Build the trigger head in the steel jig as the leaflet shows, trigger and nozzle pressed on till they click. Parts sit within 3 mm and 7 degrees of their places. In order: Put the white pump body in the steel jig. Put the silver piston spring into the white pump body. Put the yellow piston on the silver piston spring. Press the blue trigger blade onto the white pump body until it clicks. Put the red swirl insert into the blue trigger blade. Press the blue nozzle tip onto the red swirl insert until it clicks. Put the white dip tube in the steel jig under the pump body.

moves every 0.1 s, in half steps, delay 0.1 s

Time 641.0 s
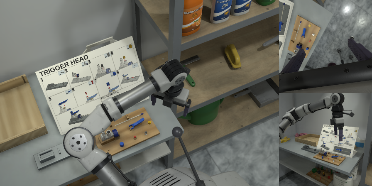C554 R512798443496599509592507462110e442762390

hold
B499498498
B497492493
B494483485
B491474478
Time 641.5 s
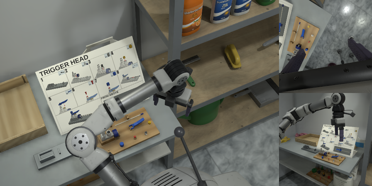C554 R516798443496600509592507461110e444762391

B488468472
B486464468
B485462466
B485461466
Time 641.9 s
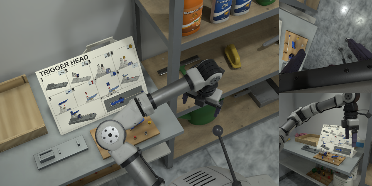C554 R544798442497600509588507454110e465762396

B485463467
B487467471
B489473476
B492480482
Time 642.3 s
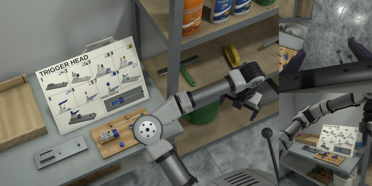C554 R575798439497599510584508446110e493762400

B496488489
hold
hold
hold
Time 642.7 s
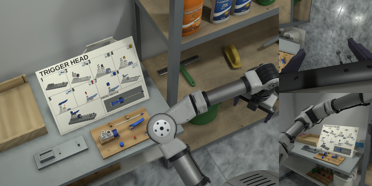C554 R584798437498599510582507444110e504762401

hold
hold
hold
hold
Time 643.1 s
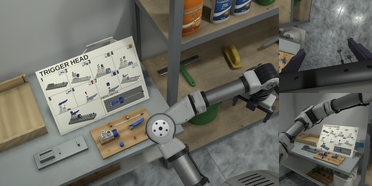C554 R584798437498599510582507444110e503762401

R484504505502490499460
R469510511505478497460
R455518514507470496460
R449522516507466496500
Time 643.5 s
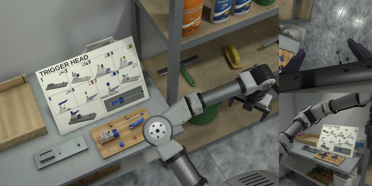C554 R580799439498599512588507452104e501762399

R443526517507460496460
R435526519509454495460
R427530521510450497470
R419530524508448498500
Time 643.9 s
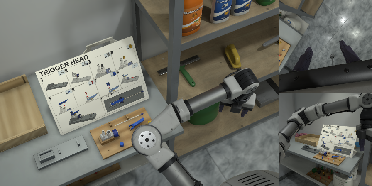C554 R567805442497599517598506481070e492764392

R416530523508446498500
R415528521509444499500
R413528518510444501500e471506461
R413526518508444502500
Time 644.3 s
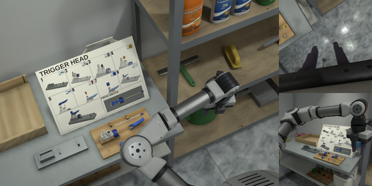C554 R550811447491597521598505521040e484765382

R412524519508446502500e473520474
R411522517508446502500e473534481
R410522515509444504500e477526481
R410520515508444507500
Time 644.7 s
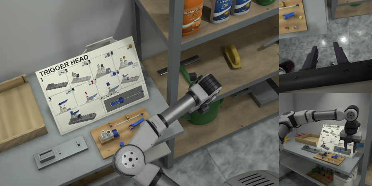C554 R531816450481596521582503557040e478769377

R409518514509444508500
R410518513510444510500
R409518514510444513500
R408516512509446516500
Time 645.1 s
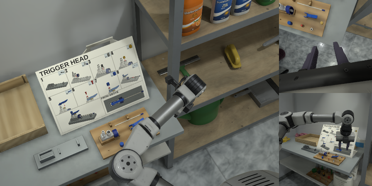C554 R512820453468593517552502585040e476769372

R408516512508446518500
R408516509508446521500
R413516509504448523500
R419514508504450523500
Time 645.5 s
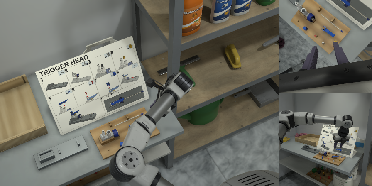C554 R493823456451587506515502599040e477767373

R425512506502454524500
R431512505500458523500
R439512506497464523500e522504538
R445512504496466521500e524504537
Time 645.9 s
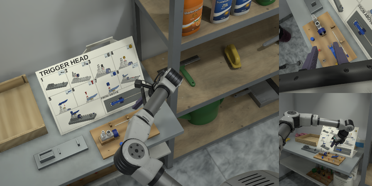C554 R478826457438578488482501598040e480768380

R451510503497470518500e521512536
R458510503496474516500e517520534
R466512501495478515500
R475512501495482512500
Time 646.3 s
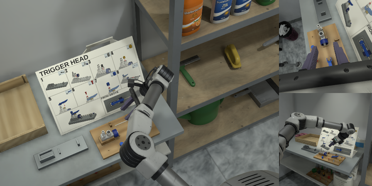C554 R468828457433569472462500592040e485770387

R484508500498490508500
R496502500499496503500
hold
hold
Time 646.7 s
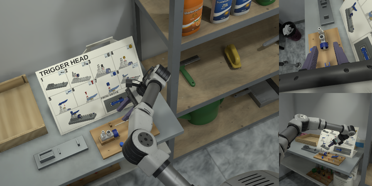C554 R465830457432565466456500590040e487773391

R483504487
R464508474
R445514460
R439524454
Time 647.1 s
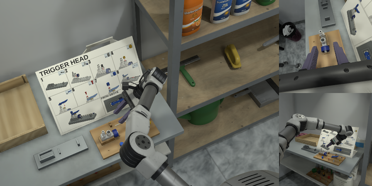C554 R461831454432565467456500590040e485773388

R440538456500498500500
R451550464
R471556478
R488554491
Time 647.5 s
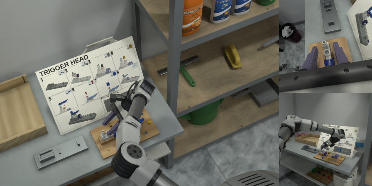C554 R449839446433565466455500589040e478775380

R499544498
R500532500
R500514500
hold
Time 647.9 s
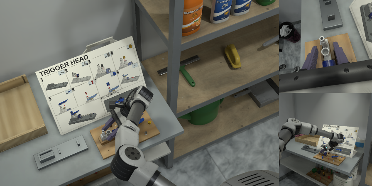C554 R448847445432565466455500589040e477779381

hold
R500500500500500500469
hold
hold
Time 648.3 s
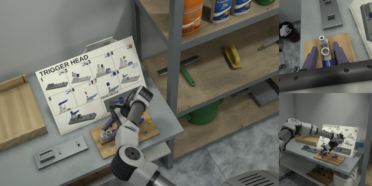C554 R449848445432565466455500589040e477780381

hold
hold
hold
hold
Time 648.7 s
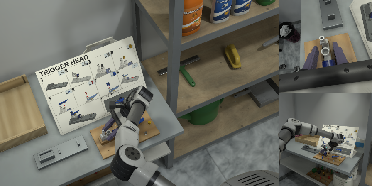C554 R449848445432565466455500589030e477780381

hold
hold
hold
hold
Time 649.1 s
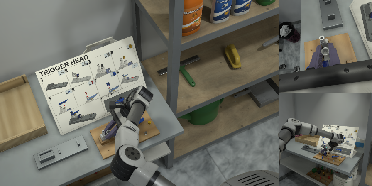C554 R449848445432565466455500589017e477780381

hold
R500478500
R496456500
R474446494
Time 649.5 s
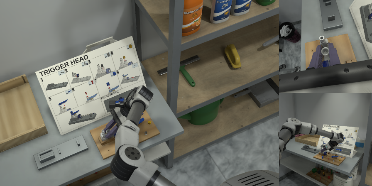C554 R449846445432565466455500589017e477779380

R447450489
R419462480500502500500
R405474472
R397486462
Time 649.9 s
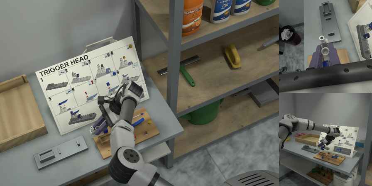C554 R436836442432565466456500590017e476774376

R396492461501502502500
R399498461
R400504463
R407510471500502500500
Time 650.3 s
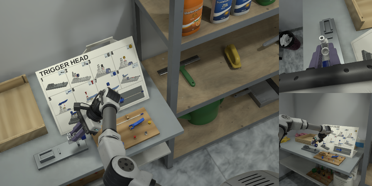C554 R415834434432565467456500590017e472774368

R415514477
R429514486501502502500
R441514490501502502500
R456514496
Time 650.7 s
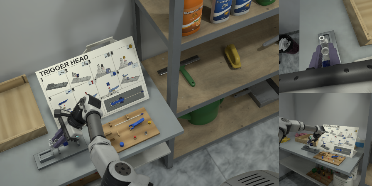C554 R398837430432565467457500590017e470778366

R468514497
R483508498
hold
hold
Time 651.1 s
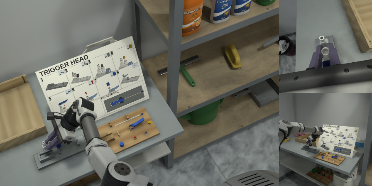C554 R392839429431565468457500591017e470782368

R501500502
R500500500
R496502498501500497500
R494502494502500496500
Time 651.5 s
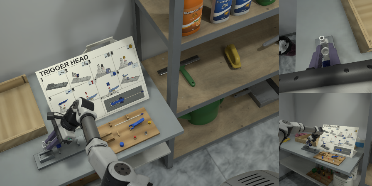C554 R392839429431565468458500591017e470782368

R493502492501500495500
R493502492501500495500
R492502493501500495500
R492504493502500496500
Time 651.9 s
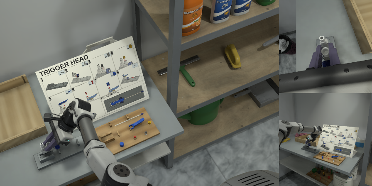C554 R391839428434568469457500590017e469782367

R493504492504500495500
R493504492504502495500
R493504492501502495500
R493506492501500495500
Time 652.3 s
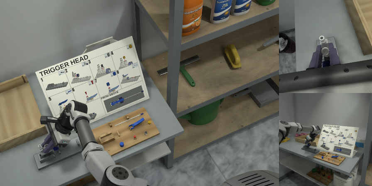C554 R390840426436571471458500591017e468782365

R495508496
R496508498501500497500
R499510498
R500510500
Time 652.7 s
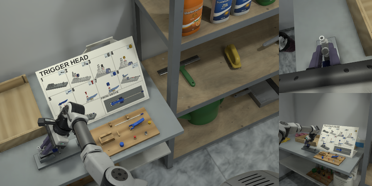C554 R388842425438573471458500591017e468783364

R500510500
R497508499
R497508499499500503500
R497508499498500508500
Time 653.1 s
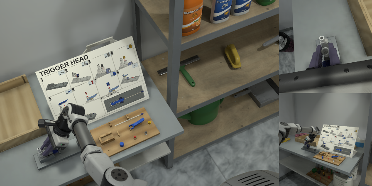C554 R388844425438573471458500591017e468784364

R500510500495500512500
R500510500495500512500
R500512500496500509500
R500510500497500506500
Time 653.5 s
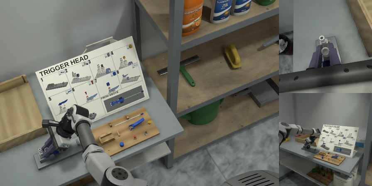C554 R388845425433567469458500591017e468785365

R500510500
hold
R497502499
hold
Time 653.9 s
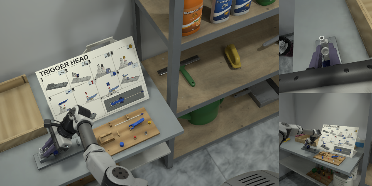C554 R389846425431565468458500591017e468785366

hold
hold
hold
hold
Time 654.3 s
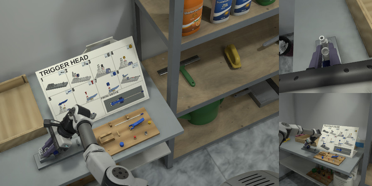C554 R389846425432566468458500591017e468785366

R497504499501500497515
R497504499501500497513
hold
hold
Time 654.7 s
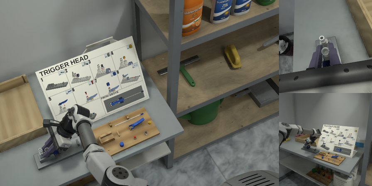C554 R388846425432566468458500591017e468785366

hold
hold
R500490500
R500468500
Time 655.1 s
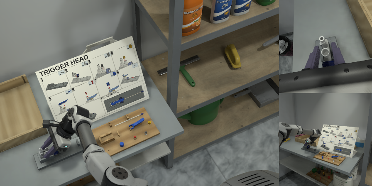C554 R388846425432566468458500591030e468786366

R503444501500500500493
R511426503500502500500
R533424509500504500500
R566442518500508500500
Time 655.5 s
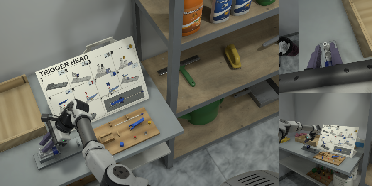C554 R390834426432566469459500591023e469780365

R594466527500510500500
R607486528499510498500e505470481
R610496526499510498500e499490487
R611502528499510498500e500496493
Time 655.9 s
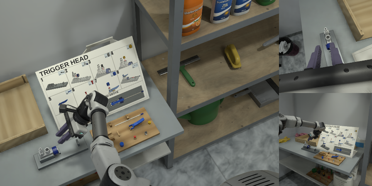C554 R409827431430566474465500594023e470771360

R611504528501510497500
R609506529501510497500
R611510528500508500500
R611514528500508500500
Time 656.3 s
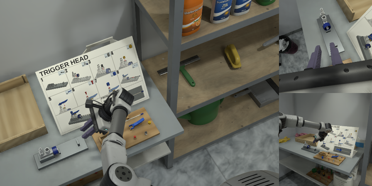C554 R429828436429567479472500596023e471769360

R610516531499510498500
R607518528499510498500
R609522529499510498500
R608526530501510497500
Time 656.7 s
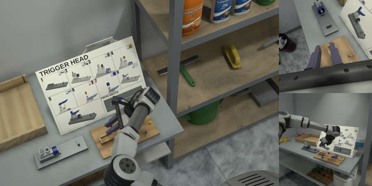C554 R454831442427567485480500598023e474768366

R603526530501510497500
R595526528500508500500e527502554
R585528527500508500500e528502553
R571526523500508500500
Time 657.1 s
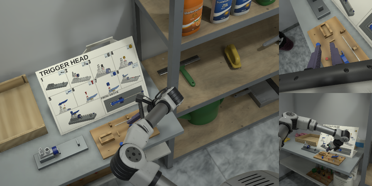C554 R475837448427567490486500599023e478770377

R557524518499506498500
R542520513499504498500
R528514509
R514508504
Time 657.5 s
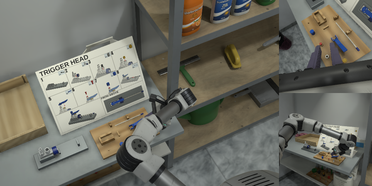C554 R486841452427568493490500600023e482772385

hold
hold
R498500501
R500506500
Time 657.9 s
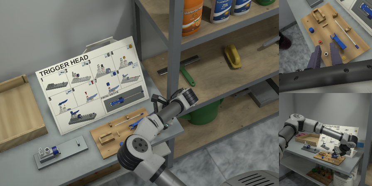C554 R487842452427568493490500600023e483773386

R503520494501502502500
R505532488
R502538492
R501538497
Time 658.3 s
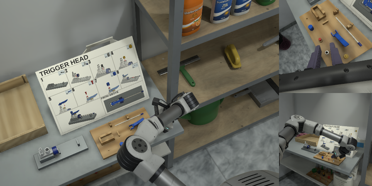C554 R488846451426567494491500600023e482774386

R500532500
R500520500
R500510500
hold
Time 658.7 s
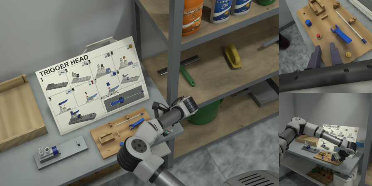C554 R488852451426567494491500600023e482778387

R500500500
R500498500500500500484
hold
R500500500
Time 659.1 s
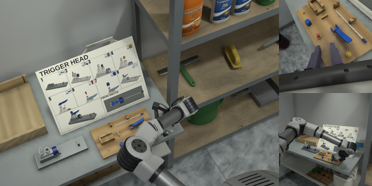C554 R488852451426567494491500600023e482778387

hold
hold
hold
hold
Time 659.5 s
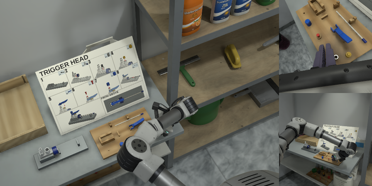C554 R488852451426567494491500600004e482778387

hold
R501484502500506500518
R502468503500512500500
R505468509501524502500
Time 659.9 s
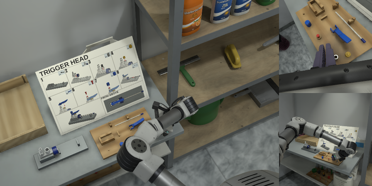C554 R488850451426567496494500600004e482777387

R508478514499532503500
R513486518498538501500
R514486520500540500500
R514488517500540500500e486490471
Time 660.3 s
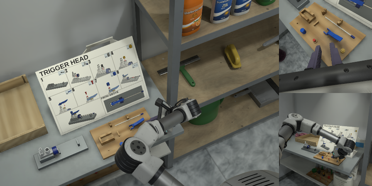C554 R490846454427567513517500599022e481772383

R515488519500538500500e478510469
R515490519500538500500e478512469
R514490517500536500500e478514469
R510492510500524500500e483514478
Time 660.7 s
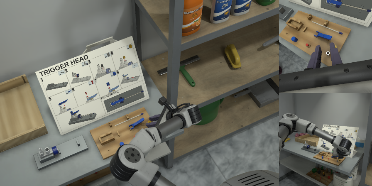C554 R493843458433566532543500590022e477772377

Re492510491
R499502503
hold
R500502500
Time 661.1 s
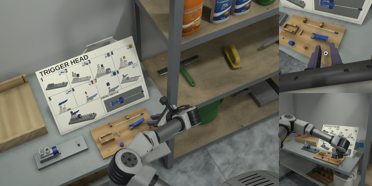C554 R494843459435567537550501587022e475774374

R497514495500506500500
R492526491502512499500
R493534492502512499500
R496536498500508500500
